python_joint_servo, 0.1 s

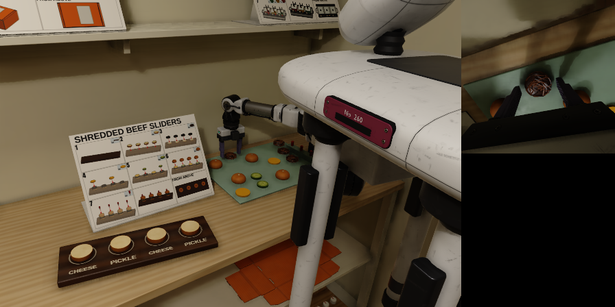R joints 27 90 -92 61 -89 88 -154, 896 41 32, 1 0 -100, 14 -99 0, 71. Torso joints 648. Base. Camera -354 518 673, 84 -32 -43, -35 -94 2
arm.servo_j([0.470, 1.572, -1.613, 1.067, -1.551, 1.529, -2.684])
arm.gripper.move(0.071)
torso.move(0.648)
base.move(0.000, 0.000, 0.000)

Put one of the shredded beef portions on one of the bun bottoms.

arm.servo_j([0.470, 1.565, -1.618, 1.067, -1.556, 1.521, -2.684])
